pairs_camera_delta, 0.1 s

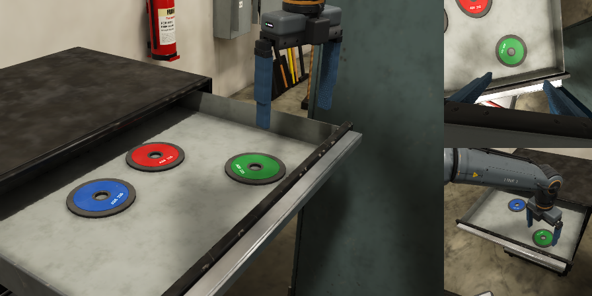R 124 -64 797, 0 89 46, 82 -26 50, 128. Camera 450, 0 -88 -47

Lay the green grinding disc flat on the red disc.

position x=-34 y=+30 z=+33 rotation rx=+0.7 ry=-7.2 rz=-3.5
